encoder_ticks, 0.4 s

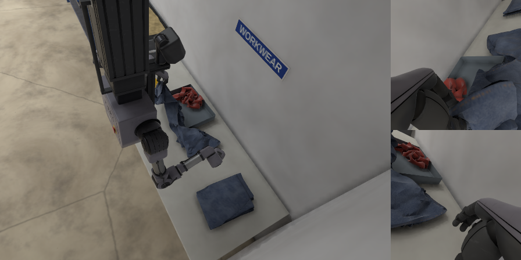R joints 0 8 110 30 -73 -32, 471 -237 1002, 8 5 -100, 82 57 9, 73, tips 15 3 124, 24 91 126, 5 91 126, -15 91 122, -36 86 110. L joints -22 68 112 70 -41 -14, 410 452 1060, 0 0 -100, -87 50 0, 3, tips 14 -31 125, 20 -48 125, 5 -49 126, -11 -47 122, -28 -48 109. Torso joints 655. Base. Camera -209 -740 2415, 39 43 -81, 86 -48 16
2044,2137,3297,2388,1219,1688,73,15,3,124,24,91,126,5,91,126,-15,91,122,-36,86,110,1799,2817,3324,2842,1576,1893,3,14,-31,125,20,-48,125,5,-49,126,-11,-47,122,-28,-48,109,655,0,0,2048

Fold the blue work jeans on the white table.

2044,2136,3296,2388,1219,1688,73,15,3,124,24,90,126,5,91,126,-15,91,122,-37,90,108,1799,2819,3324,2842,1576,1896,0,19,-71,106,19,-28,115,5,-36,119,-11,-42,119,-28,-49,109,655,0,0,2048
